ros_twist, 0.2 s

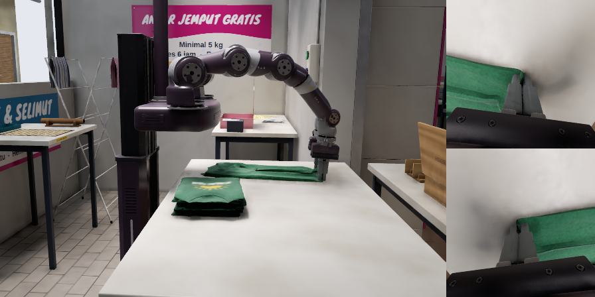R 534 15 18, -6 0 -100, -100 3 6, 5. L 544 165 17, -8 0 -100, 99 -7 -8, 6. Base. Camera 251 -1515 400, -5 98 -18, 100 6 1

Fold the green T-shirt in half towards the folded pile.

right_twist: {linear: {x: -0.016, y: 0.001, z: 0.078}, angular: {x: 0.00, y: 0.00, z: 0.04}}
right_gripper: {position: 0.006}
left_twist: {linear: {x: -0.014, y: 0.002, z: 0.080}, angular: {x: 0.04, y: 0.00, z: 0.00}}
left_gripper: {position: 0.000}
cmd_vel: {linear: {x: 0.000, y: 0.000}, angular: {z: 0.00}}
